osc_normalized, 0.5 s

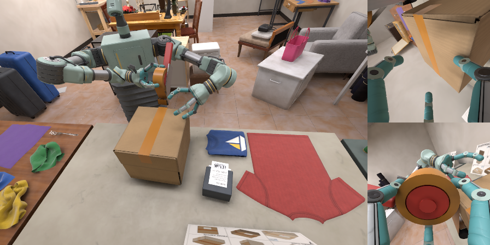R 389 136 1149, 51 86 0, 46 -28 -84, 100, tips 0 -60 147, 52 26 146, -49 28 146. L 568 170 1100, 3 -89 -45, -1 45 -89, 110, tips 0 62 147, 55 -32 146, -54 -31 147. Base. Camera 1108 90 1561, -69 13 -71, 25 96 -7

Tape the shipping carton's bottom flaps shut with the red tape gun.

[0.006, -0.004, 0.025, 0.000, 0.000, 0.000, -0.19, 0.000, 0.000, 0.000, -0.003, 0.009, 0.000, -0.003, -0.009, 0.000, 0.000, 0.000, 0.000, 0.000, 0.000, 0.000, -0.70, 0.000, 0.000, 0.000, 0.000, 0.000, 0.000, 0.000, 0.000, 0.000, 0.000, 0.000, 0.000]
